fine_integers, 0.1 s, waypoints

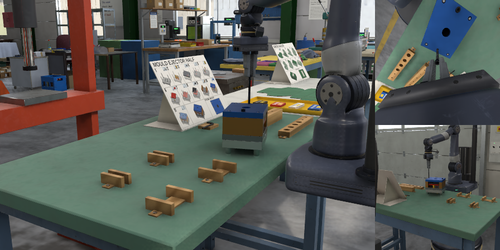R 382 -100 1095, 0 0 -100, 52 86 0, 12. Base. Camera -176 1190 1252, 52 -82 -23, -85 -53 -1
38157,-10024,109499,8435,30233,59,1219,0,0,0

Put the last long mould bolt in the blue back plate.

38172,-9991,108781,8508,30199,-99,0,19,83,0
